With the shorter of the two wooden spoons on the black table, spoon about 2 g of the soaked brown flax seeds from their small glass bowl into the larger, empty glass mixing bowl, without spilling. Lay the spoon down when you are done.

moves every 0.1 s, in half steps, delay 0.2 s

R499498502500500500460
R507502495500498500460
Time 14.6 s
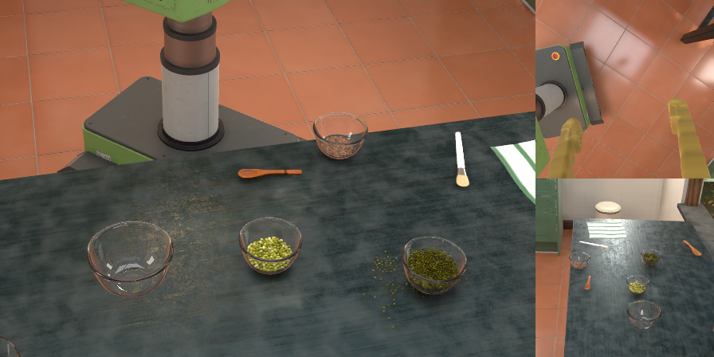C540 R407701653499600500449499414096e461582769

R522508482501494498460
R545518462501490498460
R571526442500484500460
R590532428500482500460
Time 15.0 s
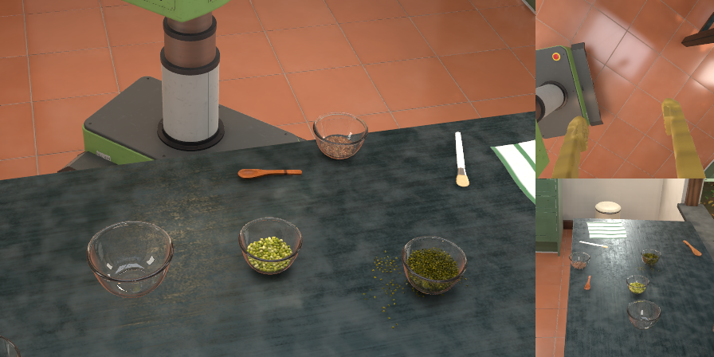C540 R412703648499600500452500412074e459582767

R600534421500480497460
R600534421498478496467
R601534419498478496500
R601536419500478497500
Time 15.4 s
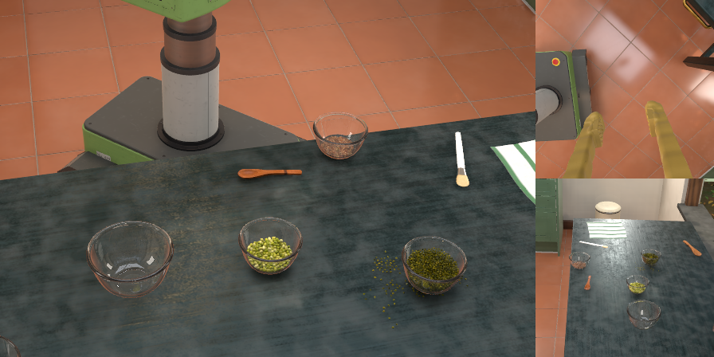C540 R436711629498600501468500405034e456582754

R599536420500478497500
R600536421498478496500
R599534420498478496500
R596534420498478496500
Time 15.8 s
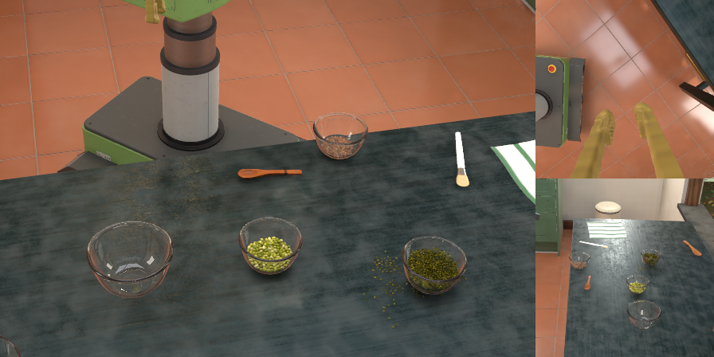C540 R458719611499600501484501401024e457585735

R597536418498478496500
R596536420497480498500
R595534422497480498500
R593536420500480497500
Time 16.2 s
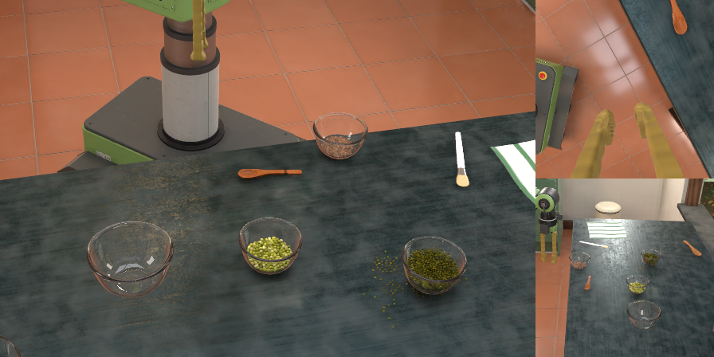C540 R476726596499600500498500400024e463592717

R588540424500480497500
R580548431497484498500
R568556439497492498500
R556562448500496497500
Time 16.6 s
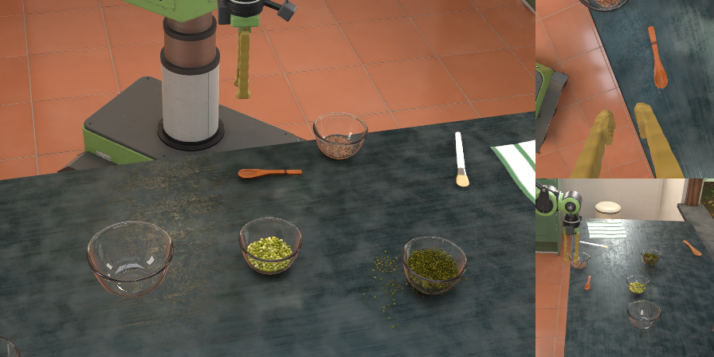C540 R496735579499600500512500401024e471602699

R547564453
R537554463498500499500
R524534476
R513518487
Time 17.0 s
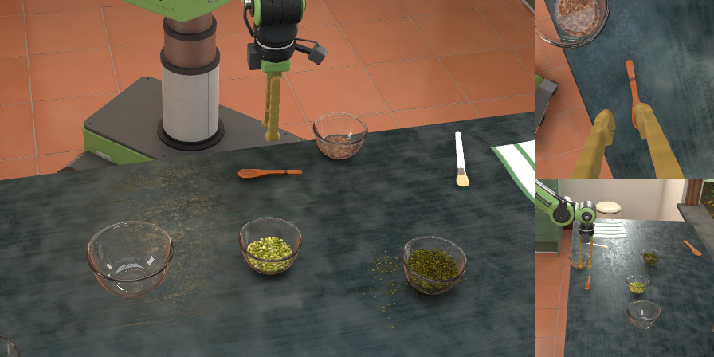C540 R507749568500600501514501401024e477612685

hold
hold
hold
hold
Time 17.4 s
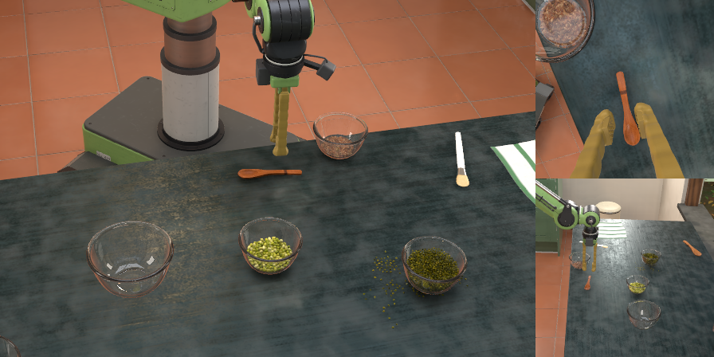C540 R509751567500600500514500401024e478614683

hold
R494496501
hold
hold
hold
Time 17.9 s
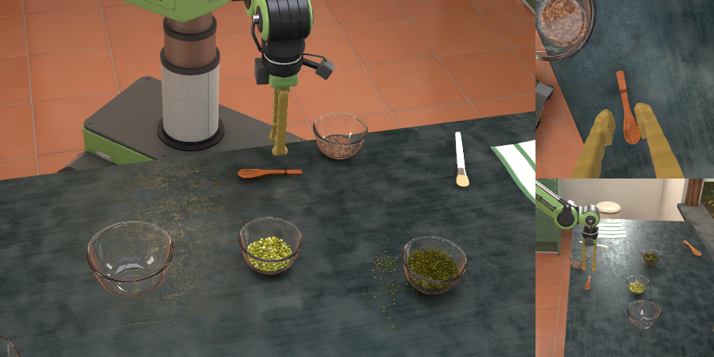C540 R508751567500600500514500401024e478614683

R499508502
R499522502
R498540499500502500500
R497550500
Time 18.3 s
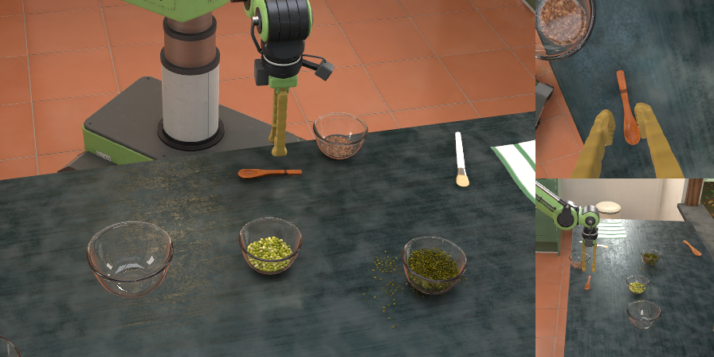C540 R508755567500600500514500401024e478615682

R497552500500502500500
R497544500
R499530502
R499516502
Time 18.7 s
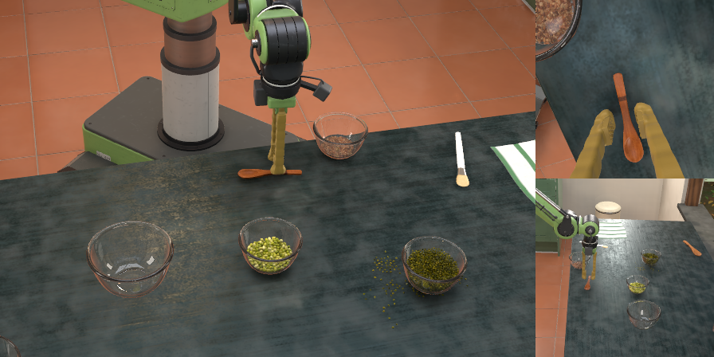C540 R508765567500600500512500401024e479620678

hold
R497500500
hold
hold
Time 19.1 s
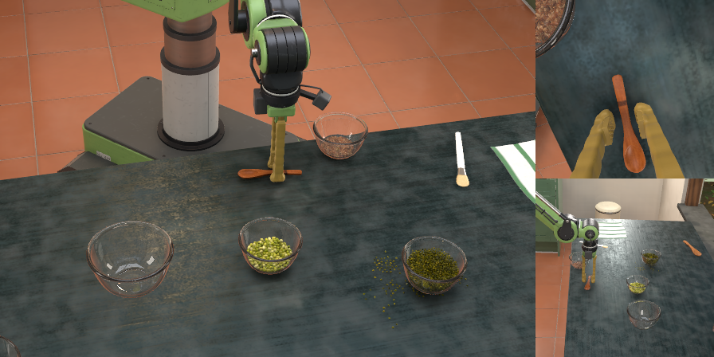C540 R508767567500600500512500401024e480621676

hold
R499502502
R499506502
R499498502
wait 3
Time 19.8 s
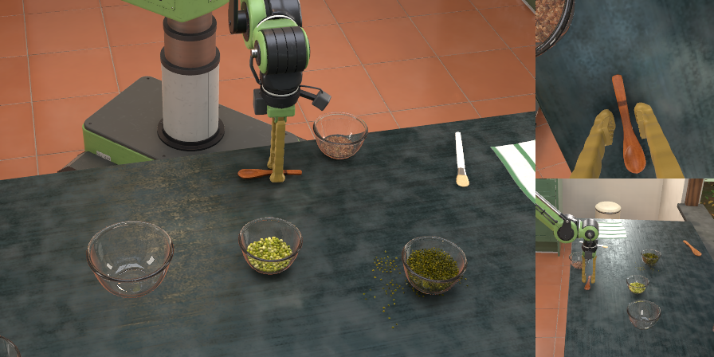C540 R508767567500600500512500401024e480621676

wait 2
R501498498500500500484
hold
R501500498
hold
R499498502501500498500
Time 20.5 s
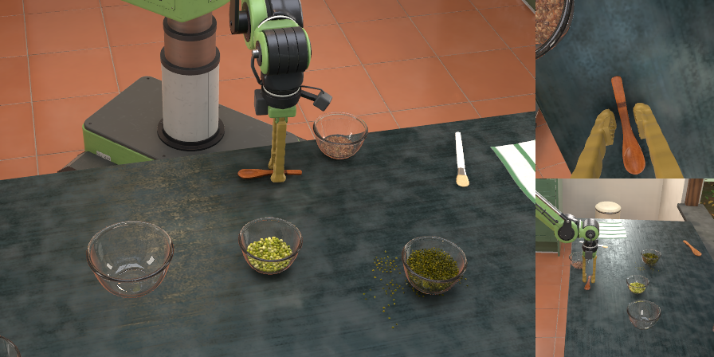C540 R508767566500600500512500401012e480622676

hold
hold
hold
R499486502
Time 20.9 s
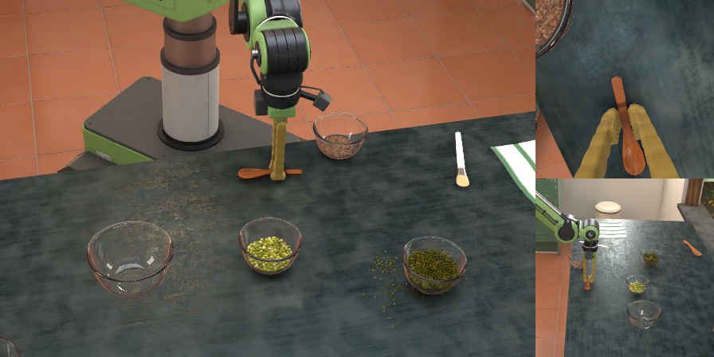C540 R508767566500600500512500401009e480622676

R499472502
R505446504500502497500
R515426507501502493500
R536416516501504486500
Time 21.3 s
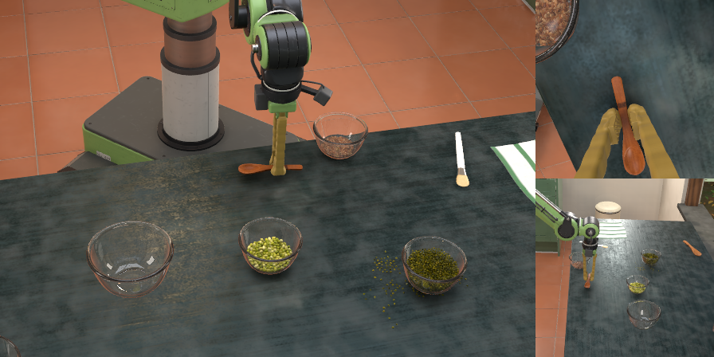C540 R510759567502600500511500401009e479619679

R557418524502506478500
R580432535502510471500
R592452542502512466500
R589474539503510464500
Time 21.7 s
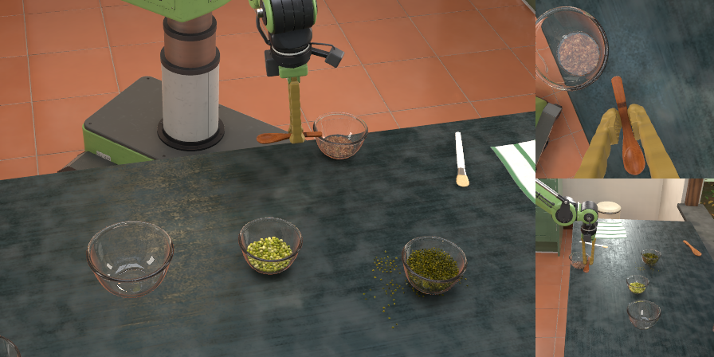C540 R521744572516599501507500400009e478610688

R574486535502510466500
R551496525501508473500
R530498516500504480500
R513500505500502487500
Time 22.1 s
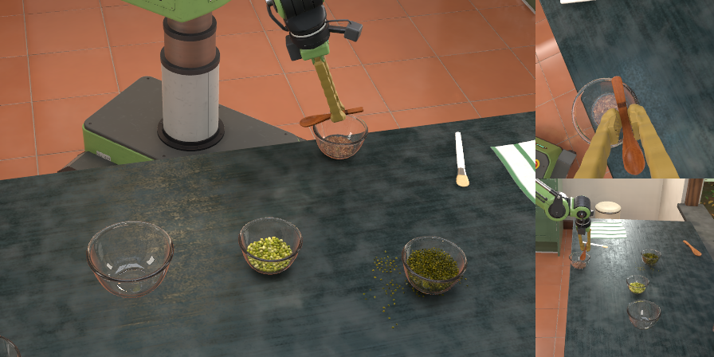C540 R539741579539592500499500400009e479607693

hold
hold
hold
hold
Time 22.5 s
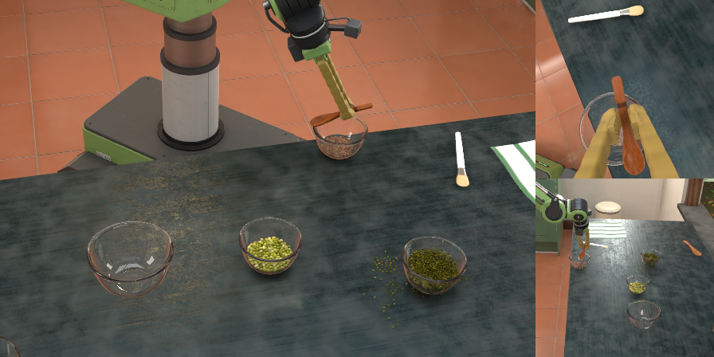C540 R540741579543590499499500400009e478607693

R515494510501498486500
R532488518501500470500
R537486521500500462500
R536490523501500460500
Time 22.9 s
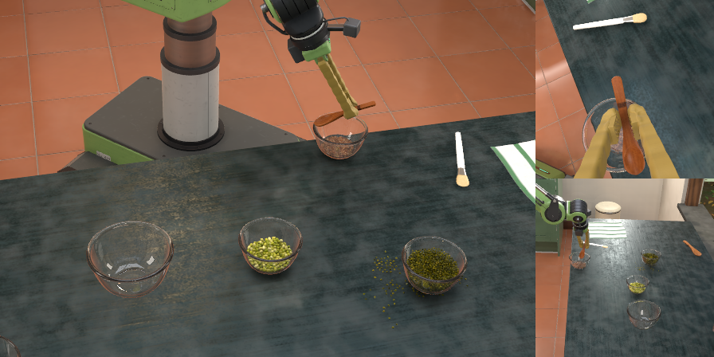C540 R545740582555584499499500400009e477607693

R526510515501500460500
R514528511499500459500
R506530505501500457500
R505526504501498460500
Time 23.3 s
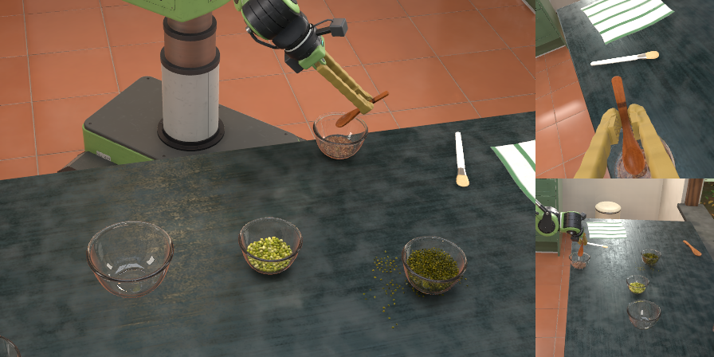C540 R550743585575566499498500400009e476611687

R502522501500498462500
R500518500500500464500
R497516500500500480500
R496518502
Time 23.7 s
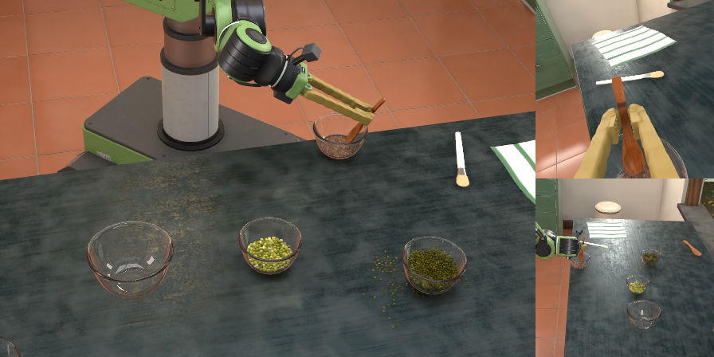C540 R551748585591540498498500400009e474622675

R493512502502498507500
R492508501500498516500
R492504501500500520500
R492506501500500523500
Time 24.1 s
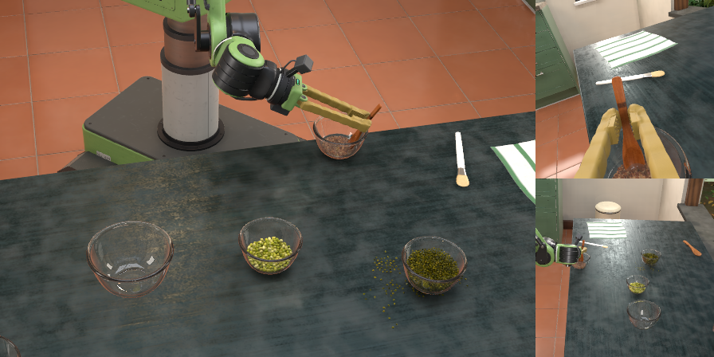C540 R550751585590544499499500400009e474623674

R492508501500500526500
R493506499500500526500
R493506499500500523500
R492508501498500522500
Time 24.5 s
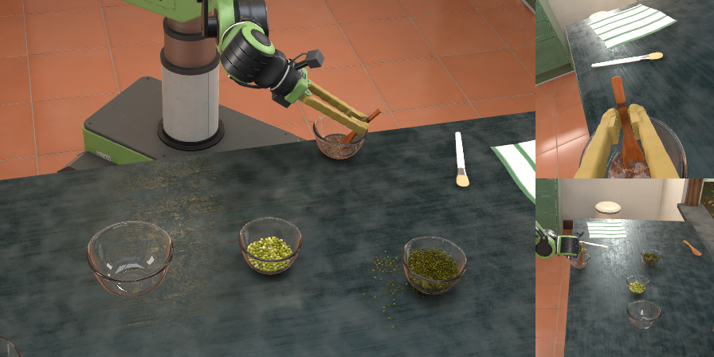C540 R548753585580560500499501400009e475618678

R490506503498500522500
R492506501500500523500
R494504501500500526500
R496500502499502527500
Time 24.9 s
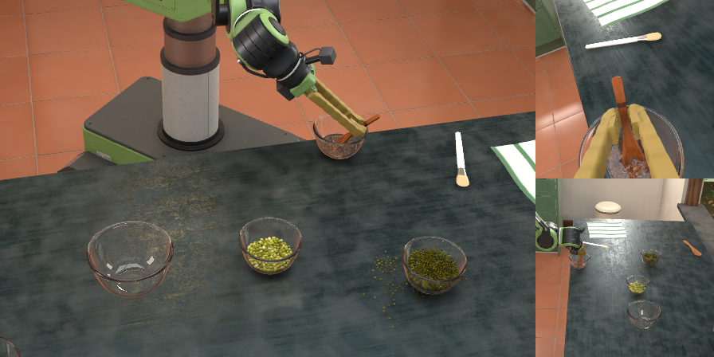C540 R547755585567574500500500400009e477615682

R496496502499502527500
R497496500500500526500
R497496500501500528500
R499494502500500533500
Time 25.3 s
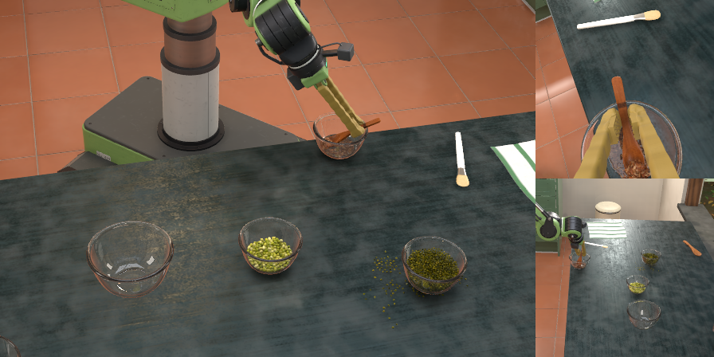C540 R546755585551586500499501400009e481612687

R502492501500500536500
R502492501499500537500
R499490502499500537500
R502486501499500537500
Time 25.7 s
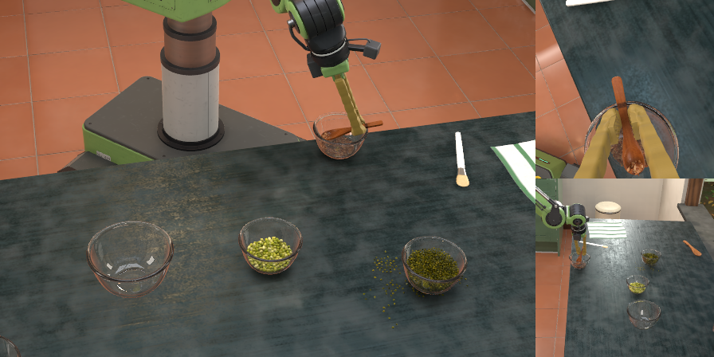C540 R547754585529596500499501400009e486610691

R504480501500500533500
R506478502501500528500
R502484501499500517500
hold
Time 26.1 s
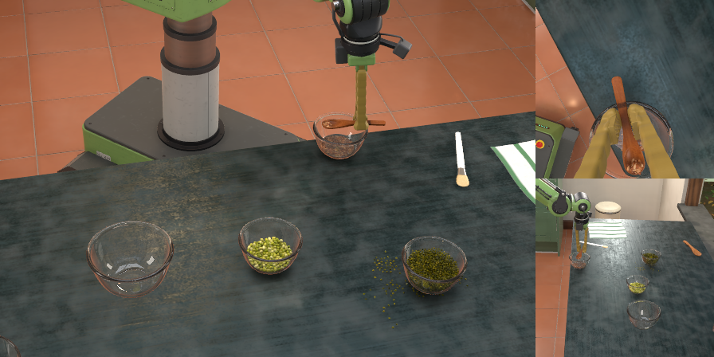C540 R548750585505600501499501400009e492611693

hold
hold
R498498499
R491492493500502500500
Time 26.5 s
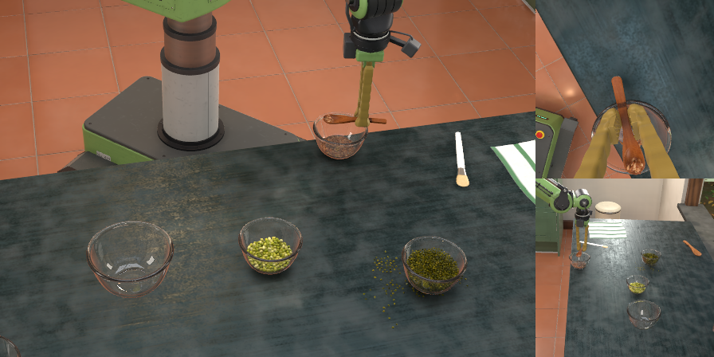C540 R548750585502600500499500400009e493611693

R484486482499504502500
R468480463499506502500
R453478443500510500500
R437482425500514497500
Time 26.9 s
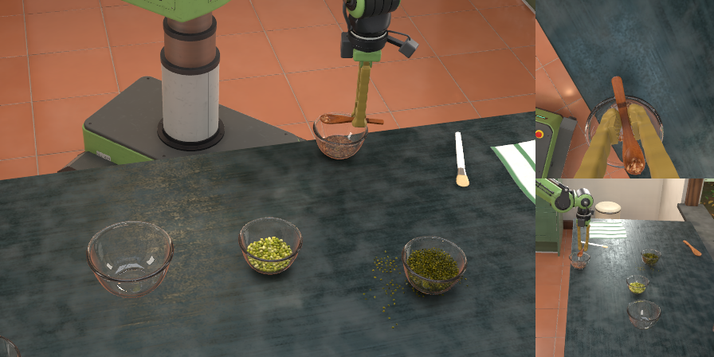C540 R544747581501600500496500400009e492611692

R427486415498518496500
R422488408499518494500
R418490403499518494500
R417492405497518495500
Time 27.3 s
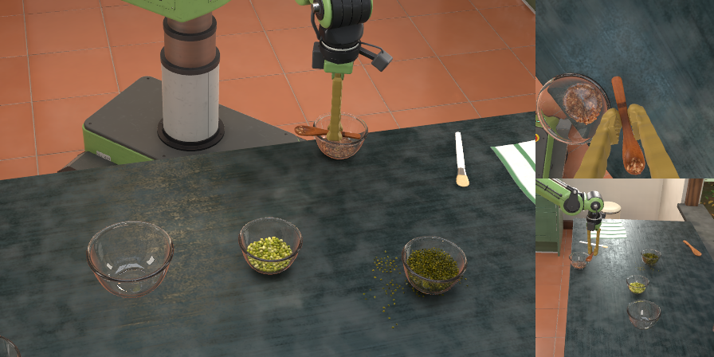C540 R529744562504600500484501401009e485617683

R417492405497518495500
R417492405497518495500
R417492405497518495500
R418490407495518493500
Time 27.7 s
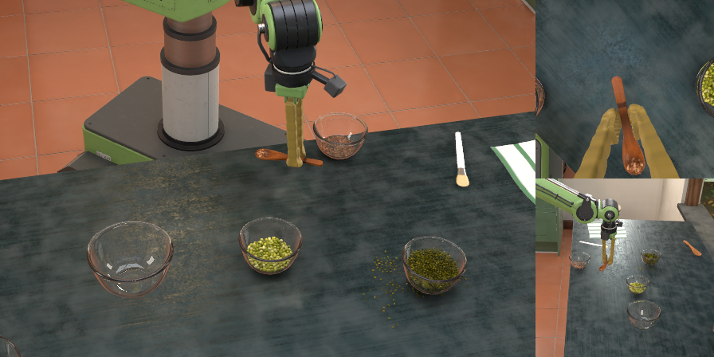C540 R509743538509600498469501405009e477626672

R416492406495520493500
R418492407493518492500
R421490410491518488500
R423488417490518484500
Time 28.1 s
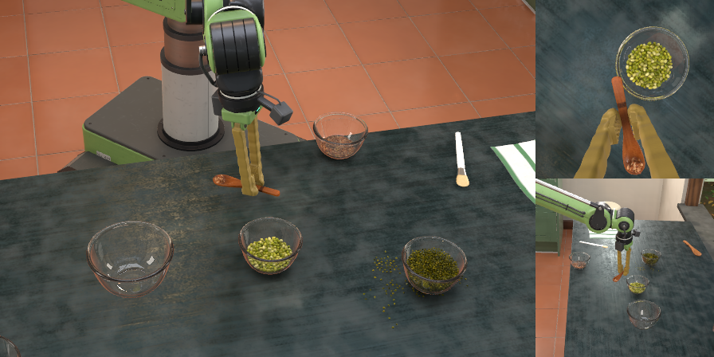C540 R493741520513599495458501409009e469639661

R423486420488516483500
R426486422485516480500
R428488423483516479500
R430488430485514480500
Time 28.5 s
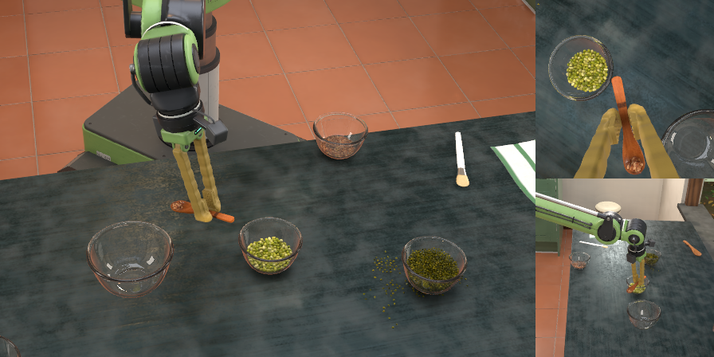C540 R476739502524596485446501416009e458653653

R437490438487514485500
R456492455489510489500
R471494472492506491500
R486496489
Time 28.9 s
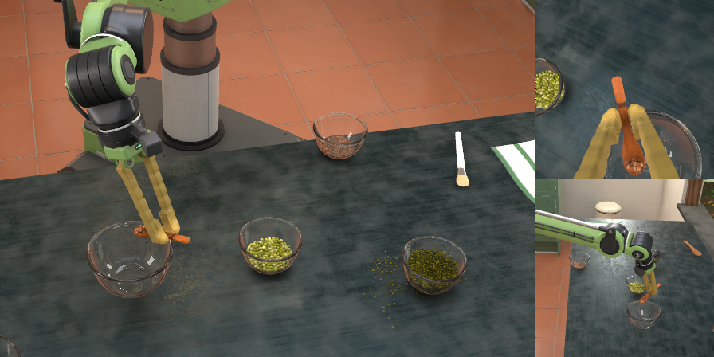C540 R463737489533591474439500421009e449666647

hold
hold
hold
hold
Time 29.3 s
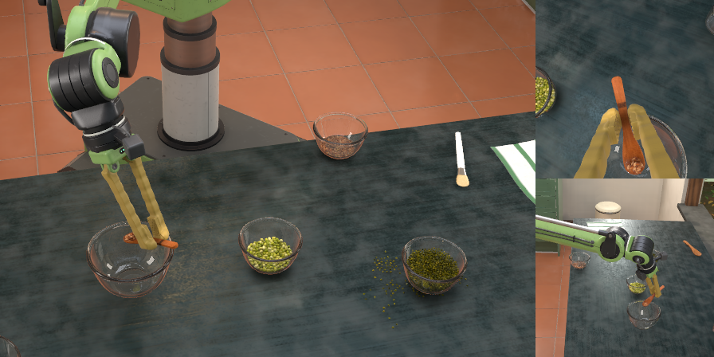C540 R461736487535590473438500422009e448668647

hold
hold
R499500502498500499500
R498506499497500495500
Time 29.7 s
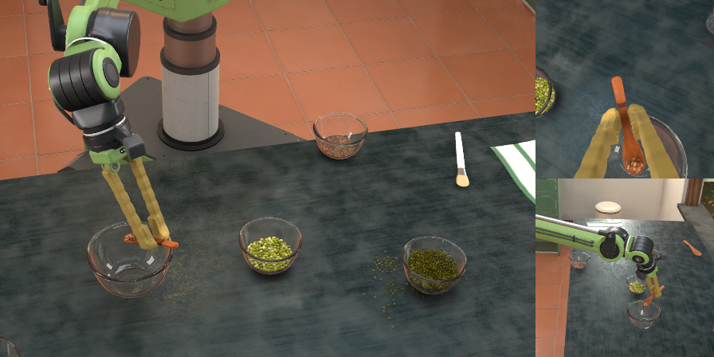C540 R461736487535590472438500422009e448668647

R498514499493500489500
R498528499486500482500
R497532500480500477500
R493526502478500473500
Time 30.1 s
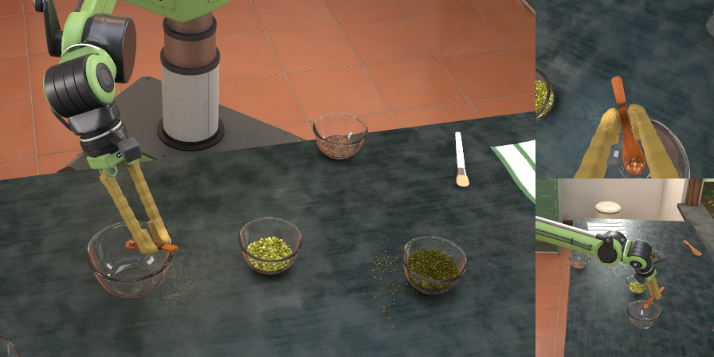C540 R461740487542585467438500422009e446664649

R491514505478500470500
R489504507476500469500
R489500507478500470500
R488500509478500470500
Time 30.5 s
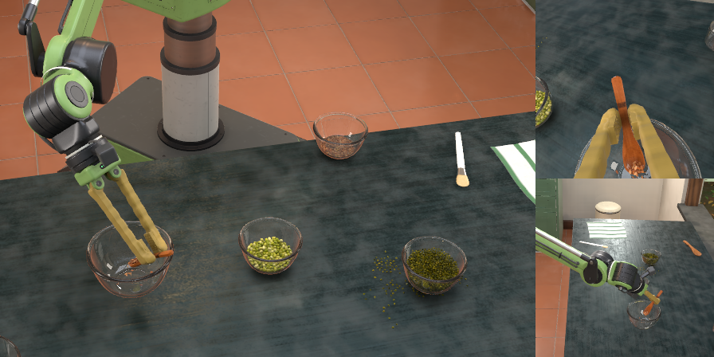C540 R460744488560564451437499422009e440658652

R487502510479498471500
R488500509483498476500
R493500505487500485500
R496500502493500492500
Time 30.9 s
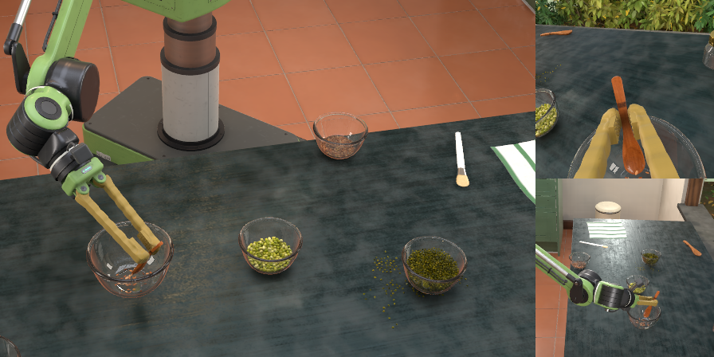C540 R458745489569546444437500422009e435659652

R496498502
R499492502505498504500
R502484501508500509500
R505472497514500518500
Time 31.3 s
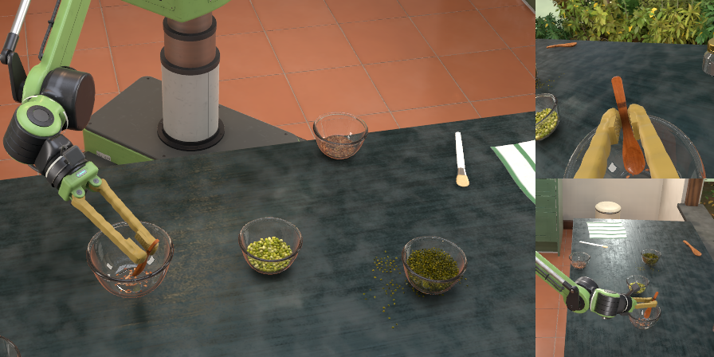C540 R458745489571543444438500422009e435660652

R507464495519500525500
R508458496522500527500
R510460500522500527500
R520468516519502525500
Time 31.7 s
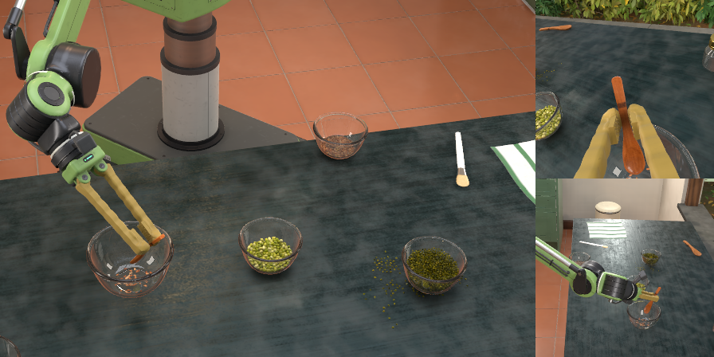C540 R459738488562561451438500422009e439655653

R538476535514502521500
R558486558510502516500
R572498577508504509500
R579502587505504507500
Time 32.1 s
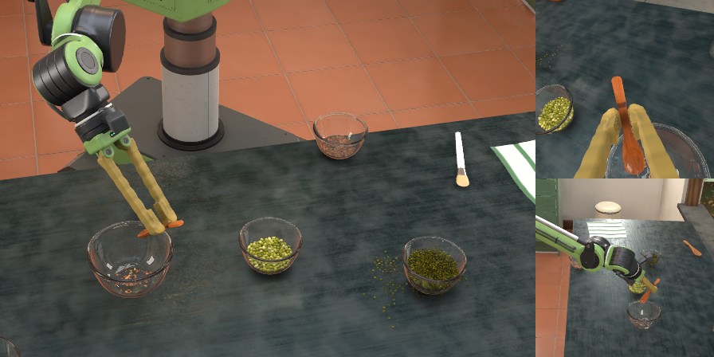C540 R470733498550576459437500423009e446643658

R582502590507504508500
R583502588508502506500
R582504587508502506500
R582504590508502506500
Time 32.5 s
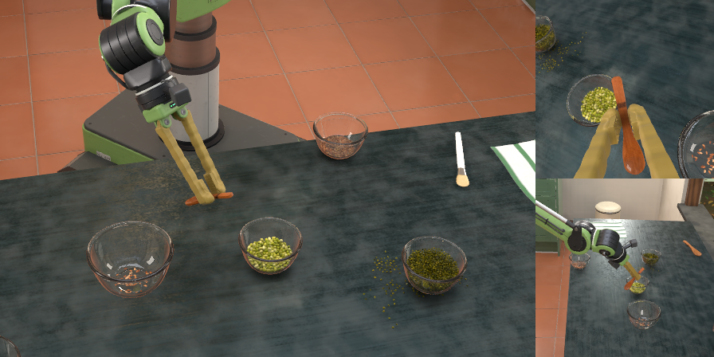C540 R486734515546579460435499424009e456626670

R584502591508502506500
R582502590508502506500
R582502590508502506500
R580504589508502506500
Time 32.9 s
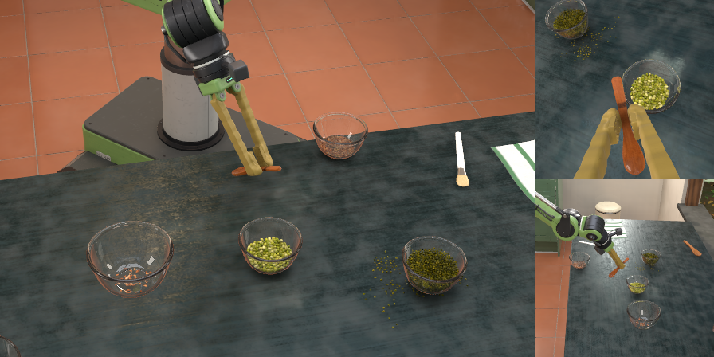C540 R507735537540584463432499426009e465614682

R580504589508502506500
R582502590506502505500
R582502590506504505500
R577508583508504506500
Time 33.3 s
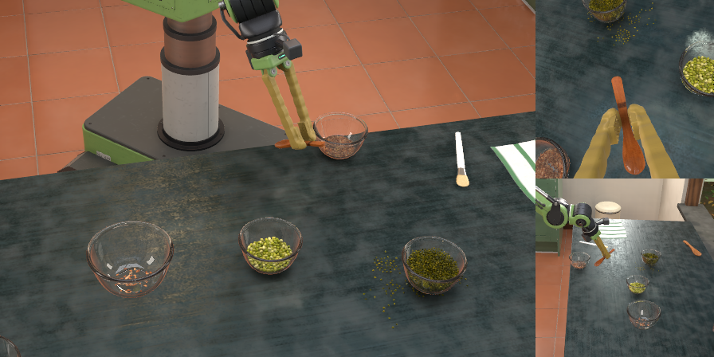C540 R524736554536587465431500428009e473606693

R575514582508502506500
R566522575506502505500
R553528562
R539526544504500501500
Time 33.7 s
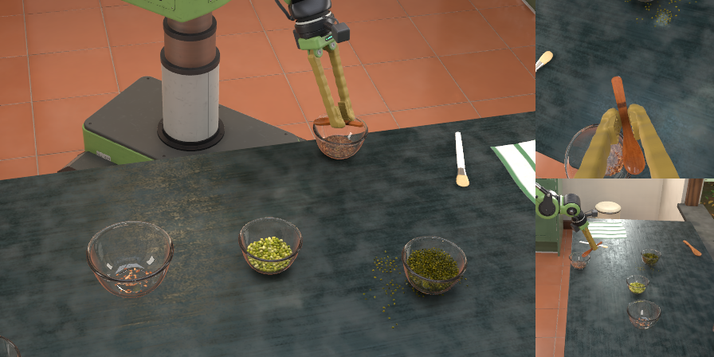C540 R540739571531590468429499430009e481602701

R523516529504500501500
R510506513
hold
hold
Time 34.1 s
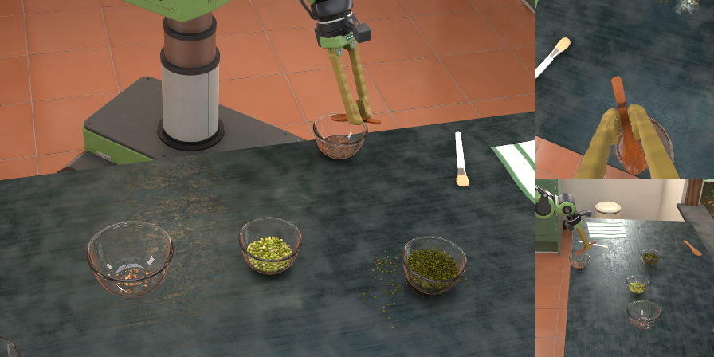C540 R547744578530590469428500430009e484602702

R497498500
R497498500498500499500
R498500499490500490500
R500498497480500480500
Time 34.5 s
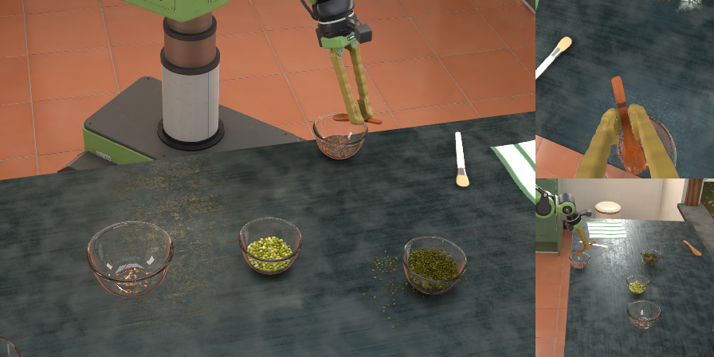C540 R547744578530590469429500430009e484602702

R498498496474500475500
R498500496472500471500
R497500498471500469500
R496502499471500472500
